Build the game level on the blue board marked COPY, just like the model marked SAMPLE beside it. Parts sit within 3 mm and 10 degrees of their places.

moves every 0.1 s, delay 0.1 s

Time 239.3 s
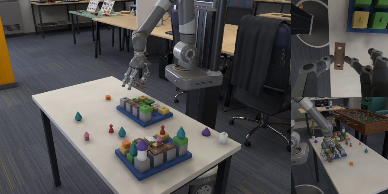C525 R490644631500600500418499443026t500473676i530595676m500523678r470598675e556505648

R503491483500518499500
R503496483499518500500
R503498482499518500500
R503499482500518500500
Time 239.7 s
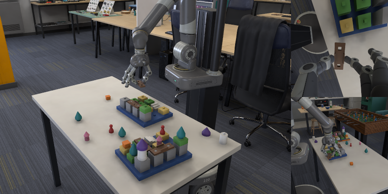C525 R491640624500600500406500467026t500473676i530595676m500523678r470598676e560504649

R503500481500518499500
R503501482499517499500
R503500483499517500500
R504500482499518500500
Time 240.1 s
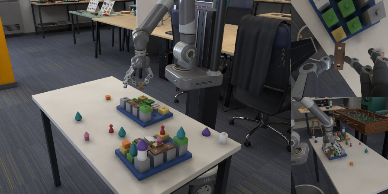C525 R493640616501600500400501494026t500473676i530595676m500523678r470598676e558504647

R504500482500518500500
R503500482500518500500
R503500482499518500500
R503501481499517500500
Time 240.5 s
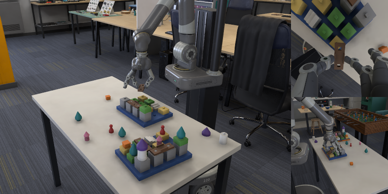C525 R495640607500600500402500522026t500473676i530595676m500523678r470598676e556505646

R503501481500517500500
R503500482500518500500
R503499482499518500500
R503499482499518500500
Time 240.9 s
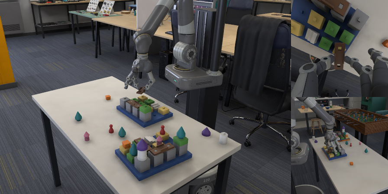C525 R496641599500600500412500548026t500473676i530595676m500523678r470598676e554505643

R503500481500518500500
R503500481500518500500
R504501480499516500500
R505504478499513500500
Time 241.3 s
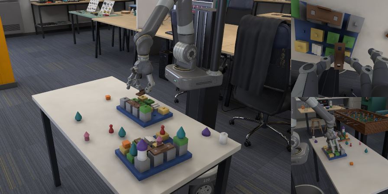C525 R497640590500600499429500570026t500473676i530595676m500523678r470598676e551505641

R505508479500509500500
R503511485500505500500
R502512491
R500510496
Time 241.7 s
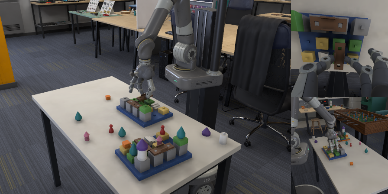C525 R499644583500600500438500578026t500473676i530595676m500523678r470598676e547507636

R500507498
R500503500
hold
hold
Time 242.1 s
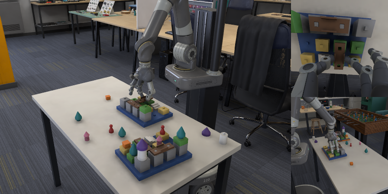C525 R499647582500600499438501578026t500473676i530595676m500523678r470598676e544507634

R500500500
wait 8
R500502501
R501503501
R501504501
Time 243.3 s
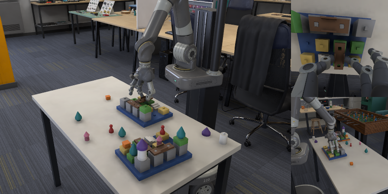C525 R499647582500600499438501578026t500473676i530595676m500523678r470598676e544507634

R500503500
R500503500
R500503500
R500504500
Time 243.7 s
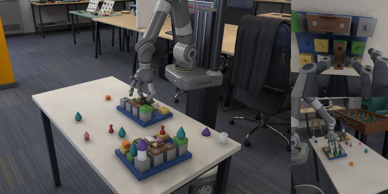C525 R499649582500600499438501578026t500473676i530595676m500523678r470598676e543508633

R500504500
R500503500
R500503500
hold
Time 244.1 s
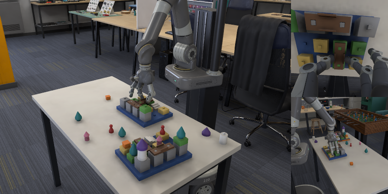C525 R499650582500600499438501578026t500473676i530595676m500523678r470598676e542508632

R500499500
hold
hold
hold
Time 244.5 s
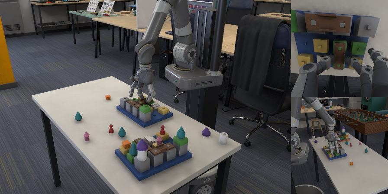C525 R500650582500600499438501578026t500473676i530595676m500523678r470598676e542508632

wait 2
Rt500507498m500489496
Rt500501500m500498500
Rt500499500m500501500
Rt500497500m500502500
R500501500t500497500m500503500
Rt500494500i500505497m500507500r500505497
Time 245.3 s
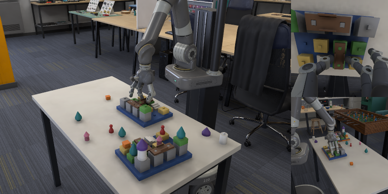C525 R499650582500600499438501578031t500471676i530595676m500525678r470598676e542508632

Ri500516491r500515491
Rt500497500i500517491r500516490
Ri500520487r500516489
Ri500515489r500513490
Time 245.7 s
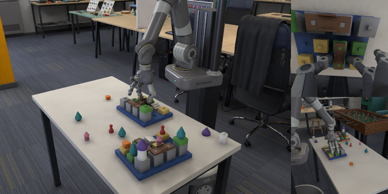C525 R500651582500600499438501578042t500466676i530610668m500532678r470612667e542508632

Ri500511492r500510492
Ri500506495r500506495
hold
Ri500501499
Rr500501499
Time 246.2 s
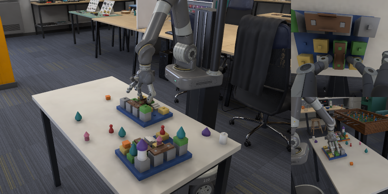C525 R500651582500600499438501578042t500466676i530624658m500532678r470624658e542508632

R500498500
R499493500
R498488501
R497484503
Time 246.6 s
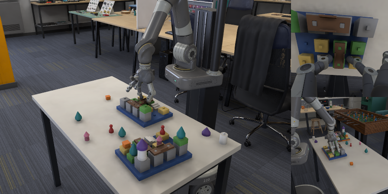C525 R499649582500600499438501578042t500466676i530625657m500532678r470624657e543508633

R493483505
R486485509
R479488512501501500500
R473493515501503500500
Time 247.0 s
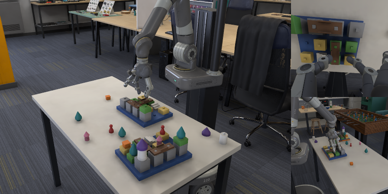C525 R495642585500600499438501578042t500466676i530625657m500532678r470624657e546506637

R468498519500504500500
R463500522500505500500
R461500524500505500500
R461500524500506500500
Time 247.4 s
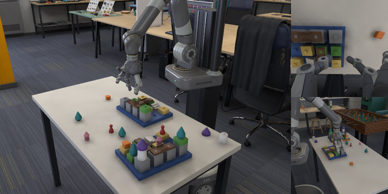C525 R480640594500600499443501582042t500466676i530625657m500532678r470624657e542507637

R461500524500506501500
R460500524501506501500
R460500523501506501500
R461500521500506500500
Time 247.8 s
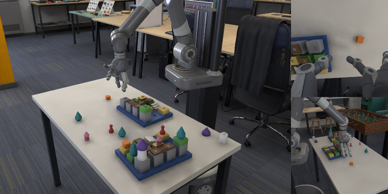C525 R462640604500600500451500587042t500466676i530625657m500532678r470624657e533510636

R464501521500506500500
R467504520500505501500
R473510517500504501500
R481516512500503501500
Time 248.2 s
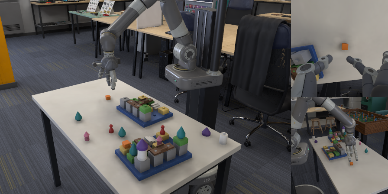C525 R447642613500600499458501591042t500466676i530625657m500532678r470624657e523513636

R489520506
R495520503
R498517501
R499513500
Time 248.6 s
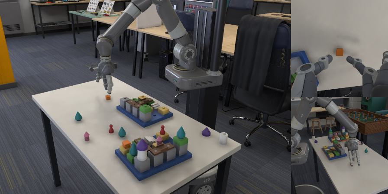C525 R442650616500600499460501592042t500466676i530625657m500532678r470624657e515517635

R500509500
hold
R501501500500501500500
hold
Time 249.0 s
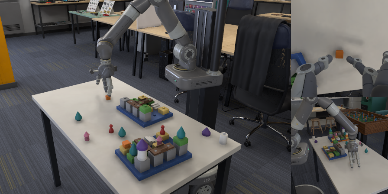C525 R442653616500600499460500592042t500466676i530625657m500532678r470624657e513519634

R500500500
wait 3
R500502501
R500504501500499500500
R500505501
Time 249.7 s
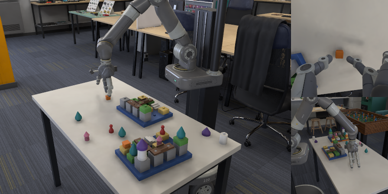C525 R442654616500600499460500592042t500466676i530625657m500532678r470624657e513519634

R500506500
R500506500500499500500
R499505500
R499505500
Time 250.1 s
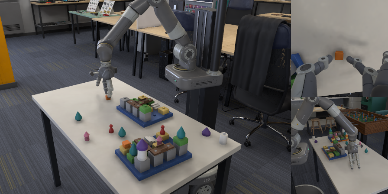C525 R442657616500600499459500591042t500466676i530625657m500532678r470624657e511520634

R499505500
R500506500
R500506501
R500505501
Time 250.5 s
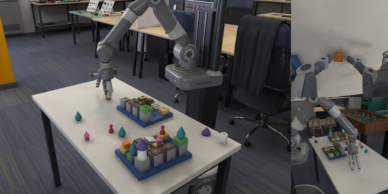C525 R442659616500600499459500591042t500466676i530625657m500532678r470624657e510521634

R500505500
hold
R500502500
hold
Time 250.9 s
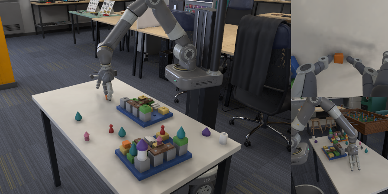C525 R442661616500600499459500591042t500466676i530625657m500532678r470624657e509522633

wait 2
Rt500505500m500494500
hold
Rt500505500m500494500
Rt500505500m500494500
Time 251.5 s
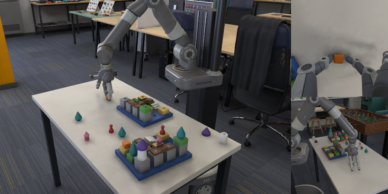C525 R442661616500600499459500591035t500469676i530625657m500528678r470624657e509522633

Rt500505500m500494500
Rt500505500m500494500
Rt500501500m500498499
Rt500505498i500497502m500491496r500498502
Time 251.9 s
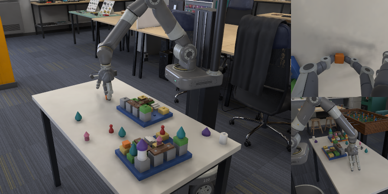C525 R442661616500600499459500591026t500474676i530625657m500523679r470624657e509522633

Rt500509497i500493506m500485494r500493506
Rt500512495i500492506m500482493r500493506
Ri500492506m500483494r500492506
Ri500492506r500492506
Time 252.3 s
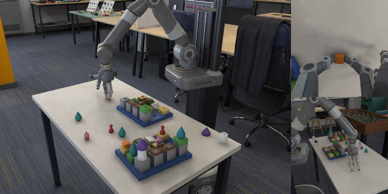C525 R442661616500600499459500591024t500474676i530619662m500521678r470619662e509522633

Rt500511497i500492505m500482494r500492506
Ri500492505r500492505
Ri500492505r500492505
R500497500i500492505r500492505
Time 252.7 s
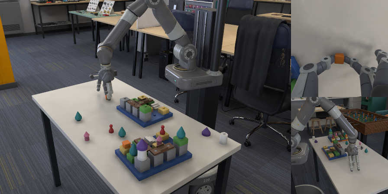C525 R442661616500600499459500591023t500475675i530609668m500521678r470610668e509522633

R501493500i500492504m500483494r500492505
R501488500i500492504r500493504
R501484500i500493503r500496502
R501480500
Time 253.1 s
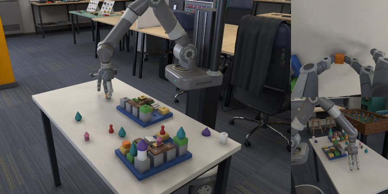C525 R442658616500600499459500591023t500475676i530599674m500521678r470600674e510521634

R501476500r500498501
R505474498500499500500
R511473496500497500500
R521478493500496499500
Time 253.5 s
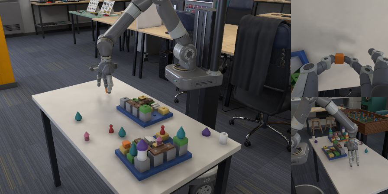C525 R443648616499600499458500591023t500475676i530595676m500521678r470598676e517517635

R531486490500495499500
R539493488501494500500
R542497487501494500500
R543500486500494499500
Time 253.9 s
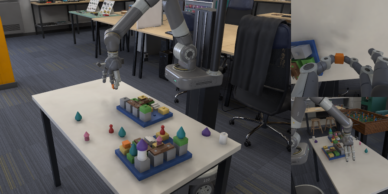C525 R456641612499600500452500588023t500475676i530595676m500521678r470597676e529511637

R542501486500494499500
R541500486500494499500
R540499486500494499500
R537499488500495499500
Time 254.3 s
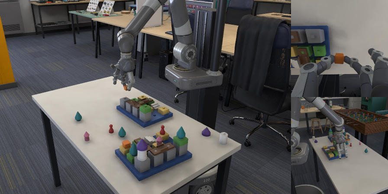C525 R475641606499600500444500583023t500475676i530595676m500521678r470597676e541507639

R534499490500495500500
R530501492500496500500
R525504492
R519507493
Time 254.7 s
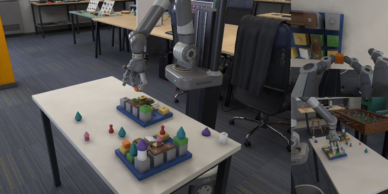C525 R490641601499600500438499578023t500475676i530595676m500521678r470597676e550505642

R513510495
R507511498499499499500
R503509499
R501506500
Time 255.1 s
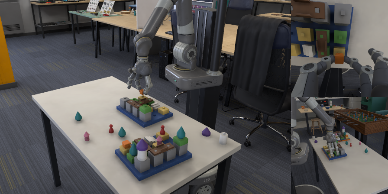C525 R496645599499600500437500578023t500475676i530595676m500521678r470597676e550505641

hold
hold
hold
hold
hold
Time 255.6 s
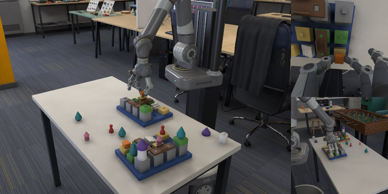C525 R496647599500600499437501577023t500475676i530595676m500521678r470597676e549506640

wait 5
R499500499
R499501499
R499502499
R499502500
hold
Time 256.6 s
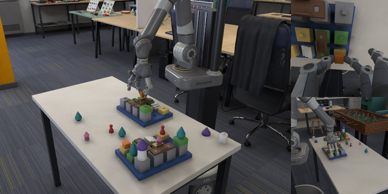C525 R496647598500600499437501577023t500475676i530595676m500521678r470597676e549506640

hold
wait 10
R500501500
R500502500
R500503501
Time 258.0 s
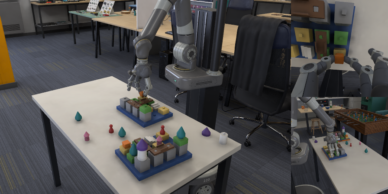C525 R496648598500600499437501577023t500475676i530595676m500521678r470597676e548506640

R500503501
R500503500
R500503499
R500503500
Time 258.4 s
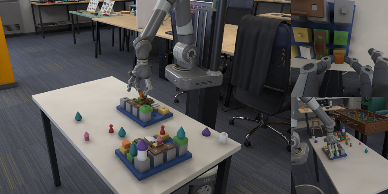C525 R496649599500600499437501578023t500475676i530595676m500521678r470597676e547506639

hold
R500501500
hold
hold
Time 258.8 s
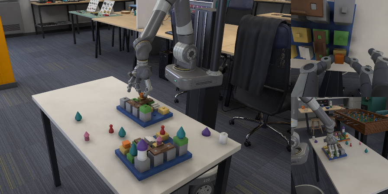C525 R496650599500600499437501577023t500475676i530595676m500521678r470597676e546506639

hold
Rt500506498m500492498
Rt500501500m500499500
Rt500498500m500501500
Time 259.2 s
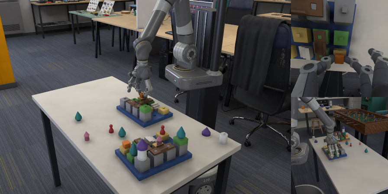C525 R496650599500600499437501577023t500475676i530595676m500522678r470597676e546506639

Rt500497500m500502499
Rt500496500m500503499
Rt500492500i500509496m500508500r500508496
Rt500494500i500519490r500516491
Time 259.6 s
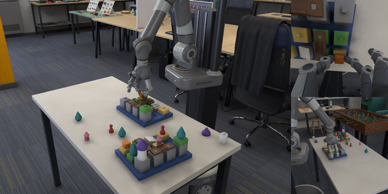C525 R496650599500600499437501577029t500472676i530595676m500524678r470597676e546506639

Ri500517490r500520487
Rt500499500i500516489r500516489
Ri500512491r500509492
Rr500508493
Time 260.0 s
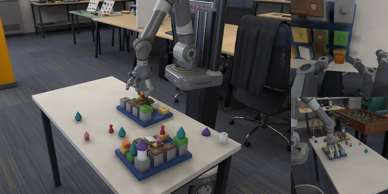C525 R496650599500600499437501577042t500466676i530614665m500531678r470616664e546506639

Ri500506495
hold
hold
R499495500t500496500m500504500r500501499
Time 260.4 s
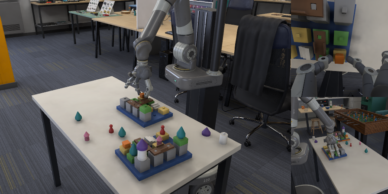C525 R496650599500600499437501577042t500466676i530623658m500531678r470624658e546506639

R499489500
R499485500t500497500m500503500
R499482499
R493480496
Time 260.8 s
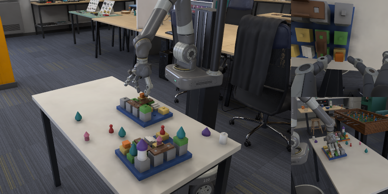C525 R496646599500600499437501577048t500463676i530624657m500535678r470625657e549506640

R487480492
R478486488501499500500
R470493485501498500500
R466498481500496500500
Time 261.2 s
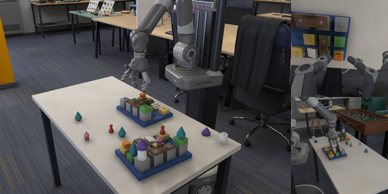C525 R490638595499600499436500577049t500463676i530624657m500535678r470625657e550505641

R464500478500494500500
R464501478500493500500
R462501478499493500500
R461500478499493500500
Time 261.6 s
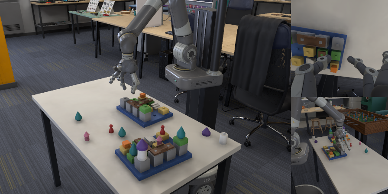C525 R474637586500600500430500572049t500463676i530624657m500535678r470625657e537509633

R460499478500493501500e468514488
R460500478500493501500e469516488
R460500480499493501500
R462500479499493501500
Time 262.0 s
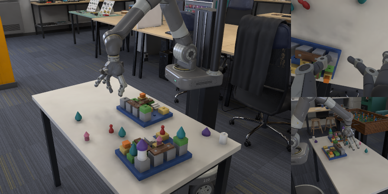C525 R456637576501600500423500564049t500463676i530624657m500535678r470625657e522516627

R462500478500493501500
R461500478500493501500
R460500478499493500500
R460500478499493500500
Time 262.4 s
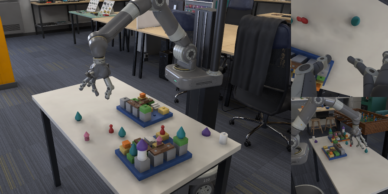C525 R439637567500600500416500555049t500463676i530624657m500535678r470625657e510525620

R460501478500493501500
R462502479500493501500
R464503481499494501500
R470510484499495501500
